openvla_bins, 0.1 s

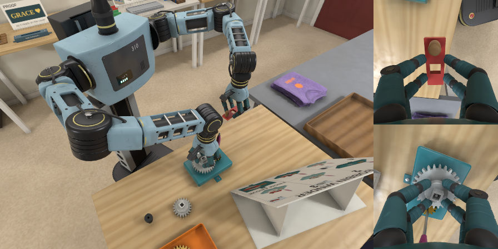R 65 131 731, 2 67 74, -79 -45 42, 16, tips 19 -14 131, 19 18 131, -19 17 131, -19 -14 131. L 192 -58 806, 3 66 75, -64 -56 52, 24, tips 19 19 131, 19 -21 131, -19 -21 131, -19 20 131. Base. Camera 1531, -3 -66 -75

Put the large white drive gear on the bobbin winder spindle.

128 129 130 128 128 128 2 128 128 128 128 128 128 128 128 128 128 128 128 128 128 128 128 128 128 22 128 128 128 128 128 128 128 128 128 128 128 128 128 128 128
